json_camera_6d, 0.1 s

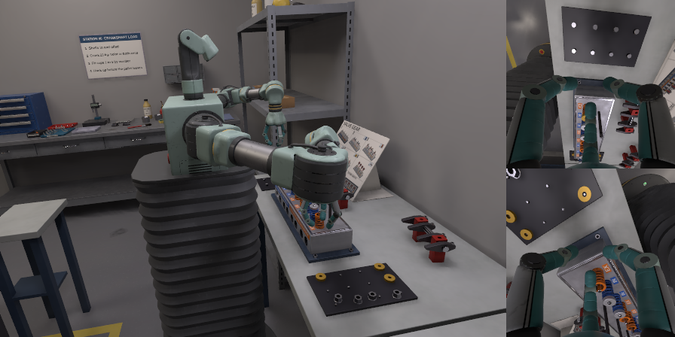R 200 153 941, 6 94 34, -64 -23 73, 40, tips 0 -28 147, 24 14 146, -25 14 147. L 110 -120 1500, 6 94 34, 70 -28 65, 41, tips 0 28 146, 25 -14 146, -25 -14 147. Base. Camera 625, -6 -94 -34
{"right": {"position": [0.200, 0.153, 0.941], "rotation": [-0.764, 0.264, -0.589, -0.643, -0.227, 0.732], "gripper": 0.040, "thumb": [0.000, -0.028, 0.147], "index": [0.024, 0.014, 0.146], "middle": [-0.025, 0.014, 0.147]}, "left": {"position": [0.110, -0.120, 1.500], "rotation": [-0.709, -0.194, 0.678, 0.703, -0.280, 0.654], "gripper": 0.041, "thumb": [0.000, 0.028, 0.146], "index": [0.025, -0.014, 0.146], "middle": [-0.025, -0.014, 0.147]}, "base": [0.000, 0.000, 0.000]}

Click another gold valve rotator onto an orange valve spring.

{"right": {"position": [0.195, 0.211, 0.908], "rotation": [-0.764, 0.261, -0.590, -0.642, -0.223, 0.733], "gripper": 0.040, "thumb": [0.000, -0.027, 0.146], "index": [0.024, 0.014, 0.146], "middle": [-0.025, 0.014, 0.147]}, "left": {"position": [0.110, -0.120, 1.500], "rotation": [-0.709, -0.194, 0.678, 0.703, -0.280, 0.654], "gripper": 0.041, "thumb": [0.000, 0.027, 0.146], "index": [0.024, -0.014, 0.146], "middle": [-0.025, -0.014, 0.147]}, "base": [0.000, 0.000, 0.000]}
